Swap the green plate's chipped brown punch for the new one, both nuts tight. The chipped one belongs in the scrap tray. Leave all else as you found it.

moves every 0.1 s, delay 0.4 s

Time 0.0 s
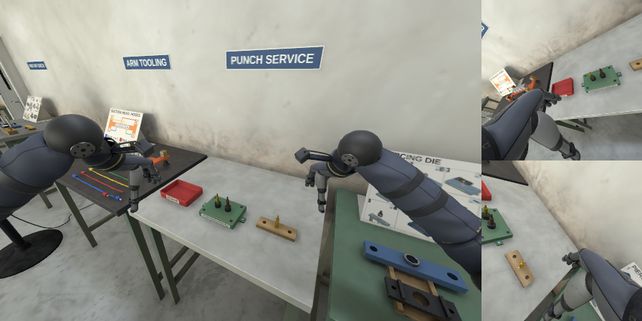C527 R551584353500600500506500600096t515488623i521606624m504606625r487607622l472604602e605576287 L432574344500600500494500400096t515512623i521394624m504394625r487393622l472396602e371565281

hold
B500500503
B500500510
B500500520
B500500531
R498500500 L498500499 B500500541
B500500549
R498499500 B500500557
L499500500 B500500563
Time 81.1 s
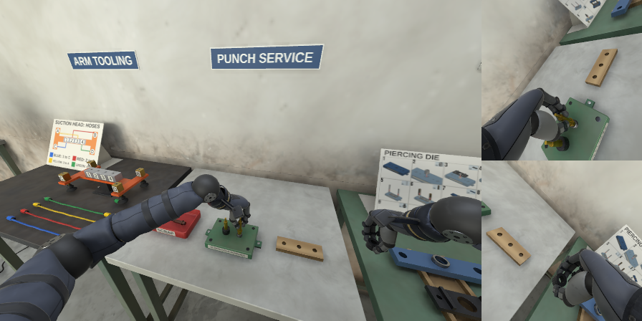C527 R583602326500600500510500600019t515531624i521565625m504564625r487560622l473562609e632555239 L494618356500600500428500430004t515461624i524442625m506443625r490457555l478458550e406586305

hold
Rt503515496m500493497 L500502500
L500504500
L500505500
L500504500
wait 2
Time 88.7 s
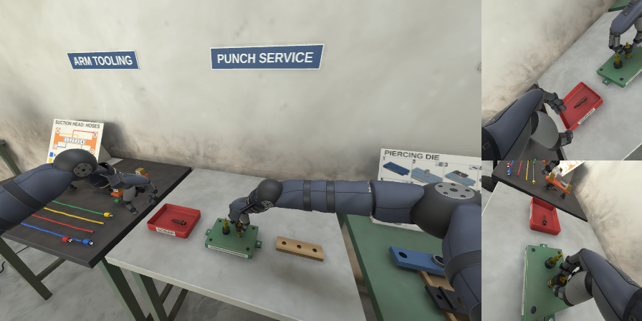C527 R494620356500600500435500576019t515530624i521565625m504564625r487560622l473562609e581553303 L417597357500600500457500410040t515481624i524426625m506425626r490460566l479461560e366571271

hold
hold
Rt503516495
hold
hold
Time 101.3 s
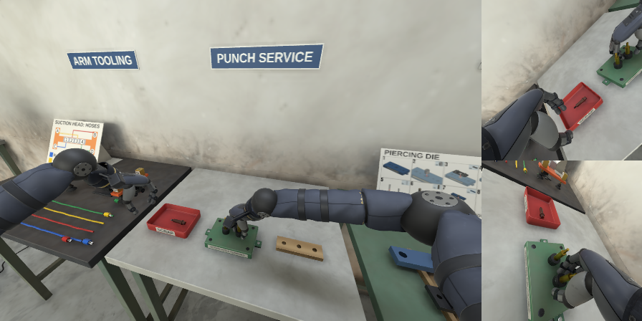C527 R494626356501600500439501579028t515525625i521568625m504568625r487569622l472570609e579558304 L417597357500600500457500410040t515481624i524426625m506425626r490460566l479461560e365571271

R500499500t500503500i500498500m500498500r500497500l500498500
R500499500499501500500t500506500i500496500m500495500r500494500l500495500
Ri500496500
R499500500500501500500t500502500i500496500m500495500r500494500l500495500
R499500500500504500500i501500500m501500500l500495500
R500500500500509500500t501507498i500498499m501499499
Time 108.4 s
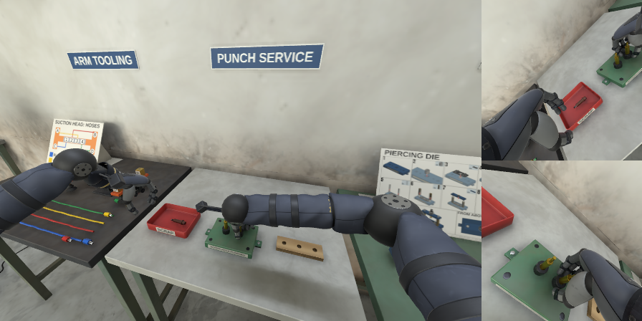C527 R494625356500600499519501598027t514526624i521567625m504567625r487564622l473566609e565563308 L417596357500600500457500410040t515481624i524426625m506425626r490460566l479461560e365570271

R500499502501489501500e502493499
hold
Rt501500500
Rt501504500i500497500m500496500r500496500l500497500
R501500499499501500500t501506500i500496500m500495500r500494500l500495500
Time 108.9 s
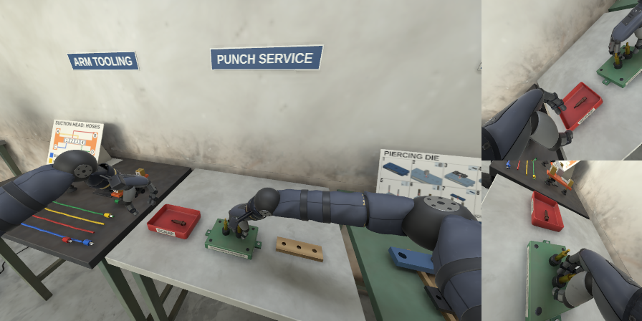C527 R493626356501600500435500576027t514526624i521567625m504568625r487569622l473571609e580560304 L417597357500600500457500410040t515481624i524426625m506425626r490460566l479461560e365571270

Ri500496500m500495500
R499500500500501500500t500500499i500501500m500495500r500494500l500495500
R499500500500502500500t500504499i500498499m501498499r500495500l500495500
R500500500500503500500t501511497i500495499
R500500500500507500500i500495499
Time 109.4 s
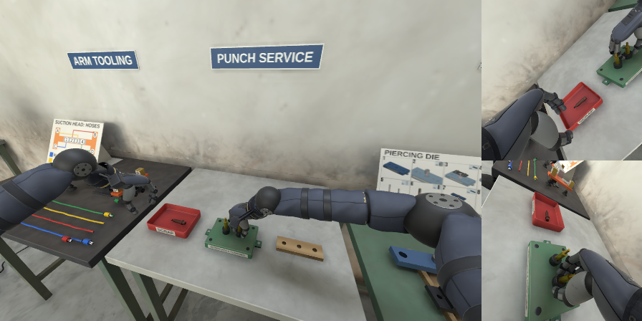C527 R494625356500600500435500576022t515528625i521566625m503565626r487565622l473567609e581559304 L417596357500600500457500410040t515481624i524426625m506425626r490460566l479461560e365571271

R500500500500523500500m500498499e494512502 Le500499500
R499500500500541500500m500496499
R499500501500551500500t502510498i499495499
R499500501500556499500t502511497i499494498
R500500502500558499500t502513496i499493498m500496498
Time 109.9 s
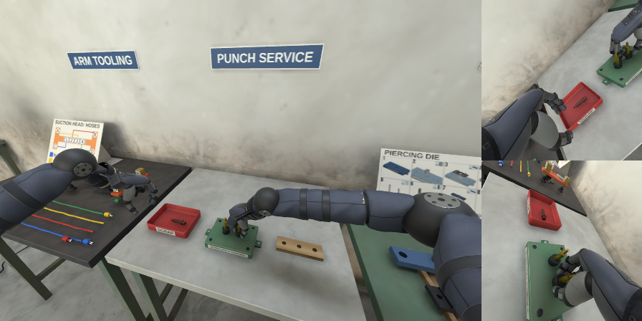C527 R494625356500600499444501583021t515529624i521565625m504564625r487559622l473562609e580559304 L417596357500600500457500410040t515481624i524426625m506425626r490460566l479461560e365571271

R500500502500557499500t502514496
R501500501500557499500 L501500501
R502500501500557498500
R501499501500554498500t503514496
R501499500500548499500
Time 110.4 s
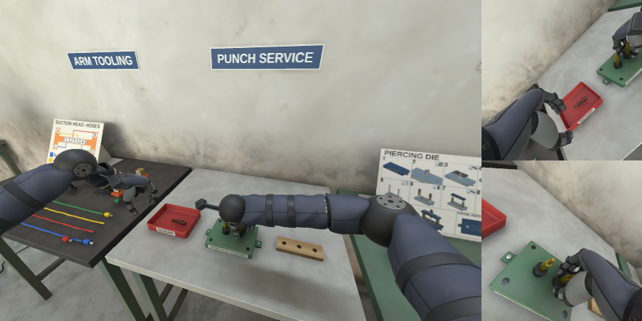C527 R494626356499600499538501592020t514529624i521564625m504563625r487559622l473562609e564563308 L417597357500600500457500410040t515481624i524426625m506425626r490460566l479461560e366571271

R502499500500530499500
hold
R501499500500502500500 L501499499
hold
hold
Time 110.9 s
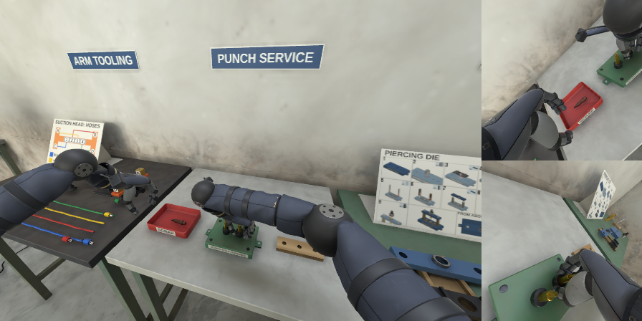C527 R494626356500600500598500522020t514530624i521564625m504564625r487559622l473562609e537569307 L418597357500600500457500410040t515481624i524426625m506425626r490460566l479461560e366571271

R501499500500498500500t502511497i500495499m500497499
R501499500500493500500t501504499i500498500m500499500
R501499500500476500500t500499500i500501500m500501500r500501500l500501500
R501500500500459500500t500498500i500502500m500502500r500502500l500502500
R500500500500448501500t499497500i500503500m500503500r500504500l500504500
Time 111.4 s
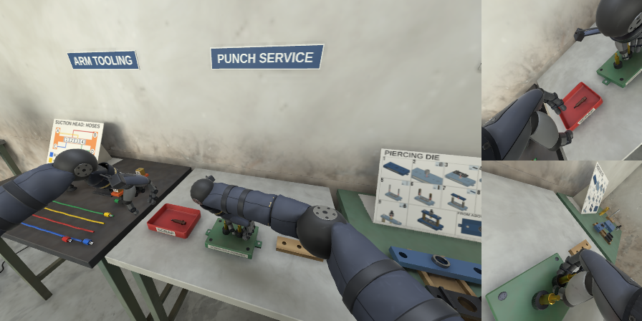C527 R494626356500600500598500517020t515529624i521564625m504564625r487559622l473562609e534569307 L418597357500600500457500410040t515481624i524426625m506425626r490460566l479461560e366571271

R500500499499443501500i500502500
R500500498499442500500m500502500
R499500498500442500500e552493494
R499500498500442501500r500501500l500501500
R500501498499442501500m500501500r500506500l500505500
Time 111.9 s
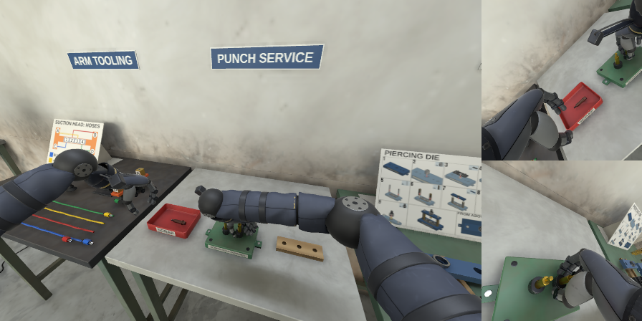C527 R494626357500600500567500574026t515526624i521567625m504566625r487562622l472564609e548565309 L418597357500600500457500410040t515481624i524426625m506425626r490460566l479461560e366571271

R500500499499446501500i500501500
R500499499500452502500e523491492 Le500500500
R500499500501470502500 L499500500
Re505495498
hold
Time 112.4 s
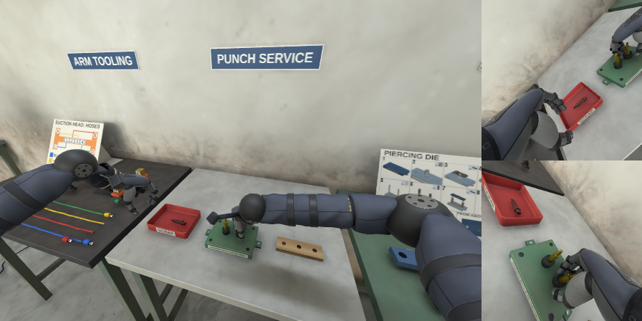C527 R494626356501600499466501594028t515525624i521567625m504568625r487566622l472568609e574561306 L418597357500600500457500410040t515481624i524426625m506425626r490460566l479461560e365571271

R500499501
Rt500504500i500497500m500497500r500496500l500497500
Rt500505500i500495500m500495500r500494500l500495500
R500500500499500500500t500505500i500495500
Rt501500500i500495500m500495500r500494500l500495500
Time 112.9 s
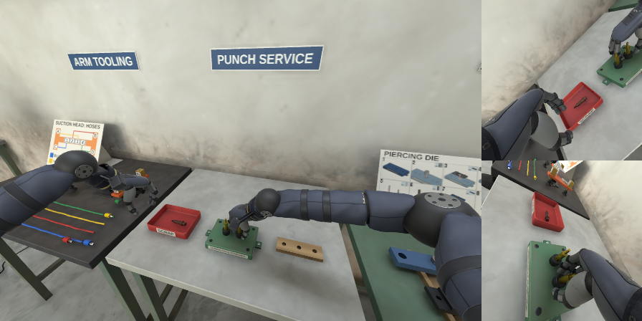C527 R494627356500600500436500576028t515525624i521568625m504568625r487569622l472570609e580559304 L417598357500600500457500410040t515481624i524426625m506425626r490460566l479461560e366571271

R500500500500501500500t500499500i500500499m500495500r500494500l500495500
R500500500500504500500t501505499i500497499m501499500l500495500
R500500499500508500500t501512497i500495498m501499499
R500500499500523500500t501513497e493511503
R500500500500540499500t501511497m500498498
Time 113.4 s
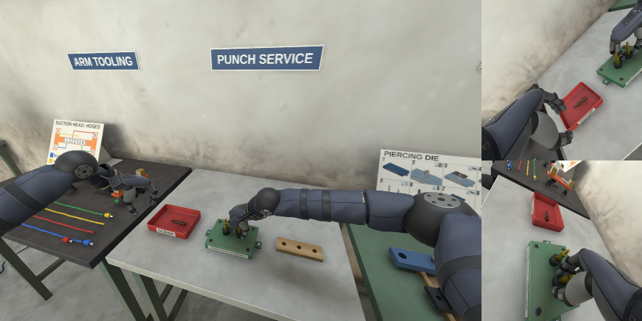C527 R494626356500600499436500577022t515527625i521564626m503563626r487562622l472564609e580559304 L417598357500600500457500410040t515481624i524426625m506425626r490460566l479461560e365571270

R500500501500551499500i499493498m500496498
R499500502501556499500t502511497i499492498m500495498
R500500502501558499500t502513497i499491498 L500500500
R501499501500558499500t502515496
R501499501500557499500
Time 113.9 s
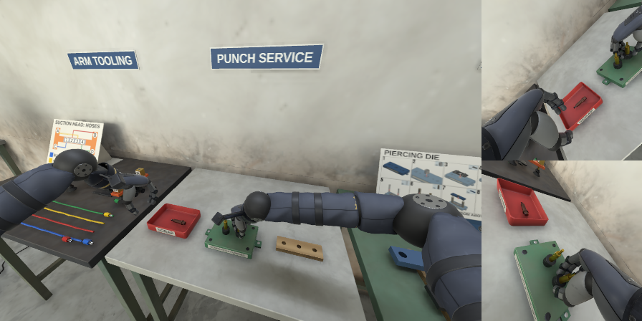C527 R493626356500600499475501597020t514530624i521565625m504564625r487558622l472560609e576560305 L417597357500600500457500410040t515481624i524426625m506425626r490460566l479461560e365571271

R501500501500557499500
R501500501500554499500t503515496i500493498
R501499500500547499500
R501500500500529499500
R501500500500511500500
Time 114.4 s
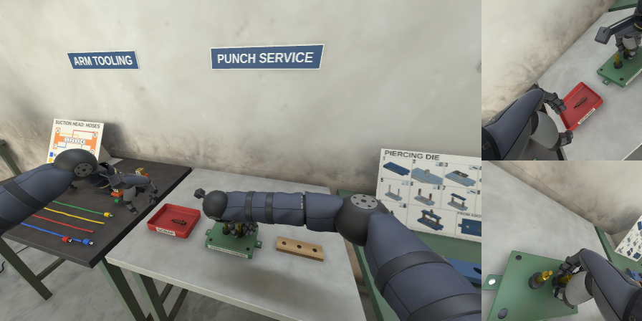C527 R494626356499600500573501568020t514529624i521563625m504563625r487558622l472560609e552564309 L418597357500600500457500410040t515481624i524426625m506425626r490460566l479461560e366571271

R501499500
hold
Rt502512497i499494498m500497499
R500499500500498500500t501504499i500498499m500499499
R500499500500495500500t500499500i500501500m500501500r500501500l500501500
